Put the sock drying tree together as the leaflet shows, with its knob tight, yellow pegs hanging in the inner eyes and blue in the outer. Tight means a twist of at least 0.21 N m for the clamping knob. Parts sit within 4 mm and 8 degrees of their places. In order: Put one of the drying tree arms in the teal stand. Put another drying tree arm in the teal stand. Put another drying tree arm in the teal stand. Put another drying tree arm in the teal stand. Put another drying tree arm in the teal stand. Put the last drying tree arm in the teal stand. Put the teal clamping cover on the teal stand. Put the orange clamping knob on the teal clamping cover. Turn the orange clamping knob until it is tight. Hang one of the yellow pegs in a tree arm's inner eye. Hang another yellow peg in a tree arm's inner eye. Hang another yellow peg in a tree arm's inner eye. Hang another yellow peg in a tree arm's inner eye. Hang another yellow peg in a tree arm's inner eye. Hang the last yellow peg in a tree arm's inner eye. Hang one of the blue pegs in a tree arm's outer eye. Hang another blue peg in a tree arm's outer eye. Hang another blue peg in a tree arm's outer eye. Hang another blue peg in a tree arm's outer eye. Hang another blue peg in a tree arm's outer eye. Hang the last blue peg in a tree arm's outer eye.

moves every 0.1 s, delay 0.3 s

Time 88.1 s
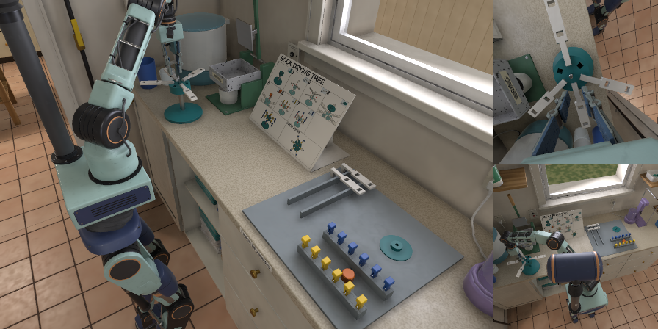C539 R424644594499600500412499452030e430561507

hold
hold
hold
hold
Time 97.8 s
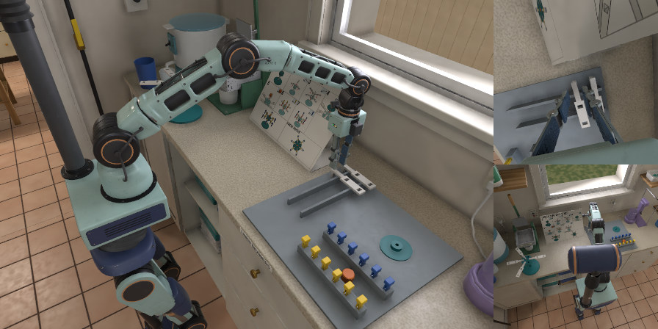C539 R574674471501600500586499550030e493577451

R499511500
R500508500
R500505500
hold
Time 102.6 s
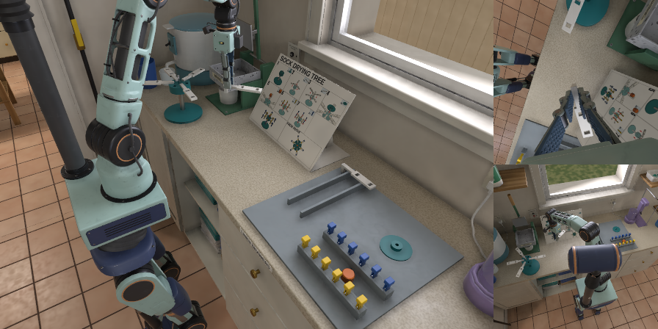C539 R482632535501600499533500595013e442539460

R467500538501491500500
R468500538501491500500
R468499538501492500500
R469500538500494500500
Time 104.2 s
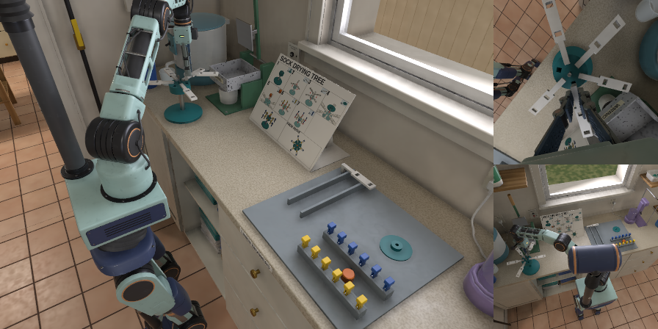C539 R441644584501600500504500600013e434567497

hold
hold
hold
R499501498
R498501497
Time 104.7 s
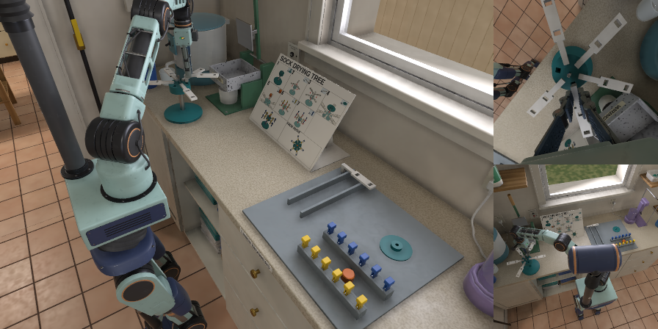C539 R441645585501600500504500600013e434567498

R499501498
R500502500
R500503500
R500503500
R500502500
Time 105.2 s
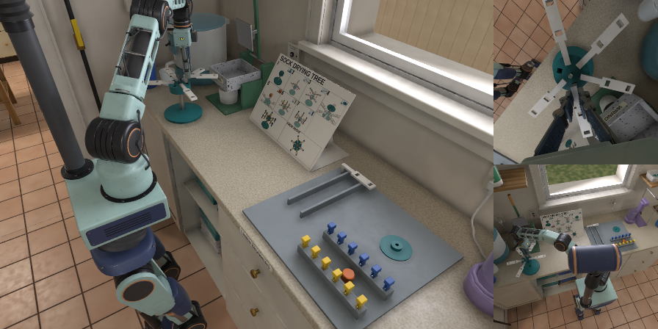C539 R440645584501600500504500600013e434566497

R500502500
R500503500
hold
hold
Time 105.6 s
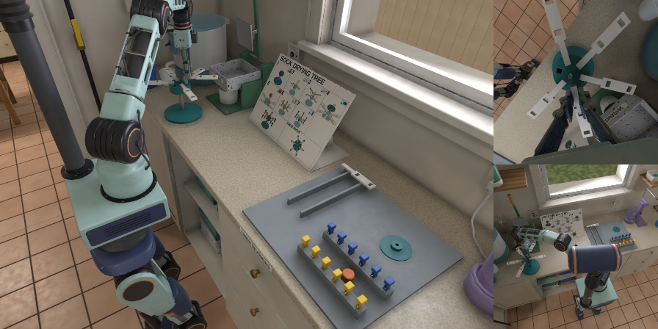C539 R440647584501600500504500600013e434566497

hold
R500501500
hold
hold
hold
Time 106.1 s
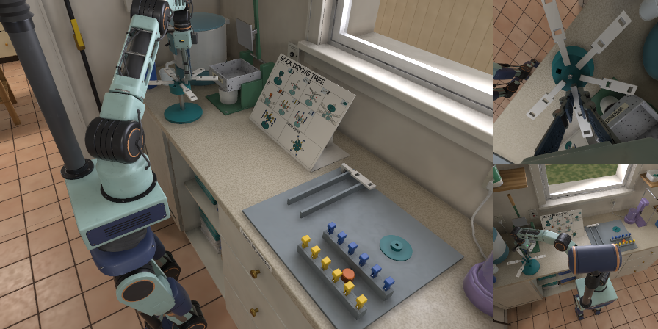C539 R440647584501600500504500600013e434566497

R500502500
R500504499
R500506499
R500507499
R500507499499500500500
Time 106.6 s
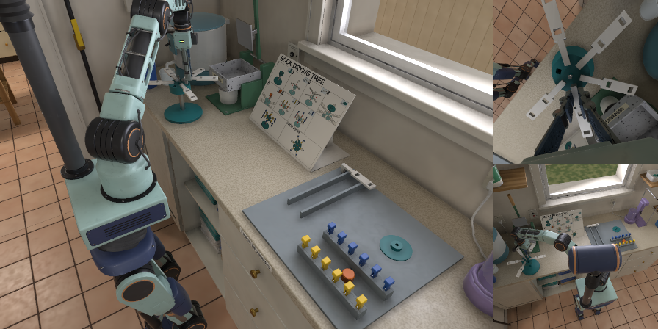C539 R440648584501600500504500600013e434566497

R500506499
R500505499
R500504499
R500503500
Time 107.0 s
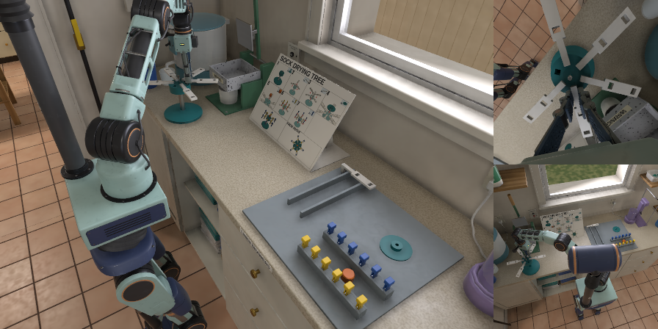C539 R440651584501600500504500600013e434567497

R500503500
hold
hold
R500503500
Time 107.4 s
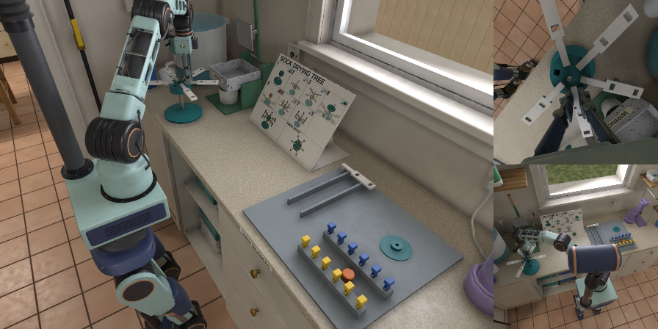C539 R440652584501600500504500600013e434567498

hold
hold
R500503500500500500517
hold
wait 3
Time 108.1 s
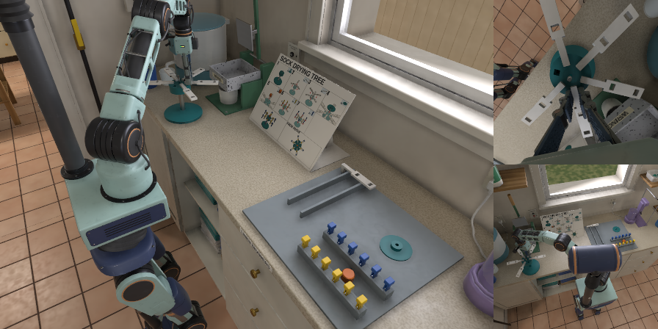C539 R440652584501600501504499600017e434567498

hold
R500500500
R499494500
R499486501
R500479501
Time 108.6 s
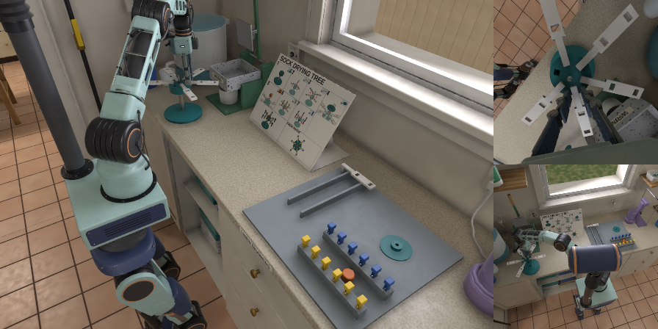C539 R440652584501600500504500600029e434567498

R500477500
R500475500
R500477500
R501482500
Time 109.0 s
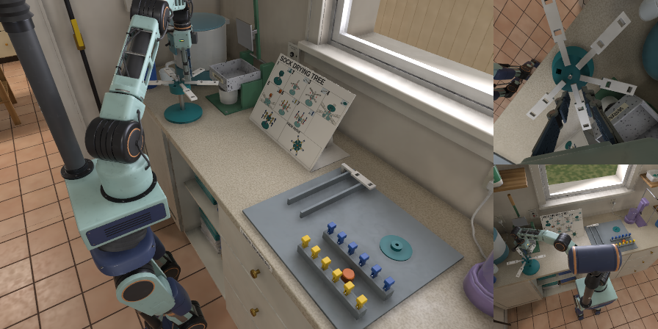C539 R440646584501600500504500600030e434566497

R500489500
R500493500
hold
hold
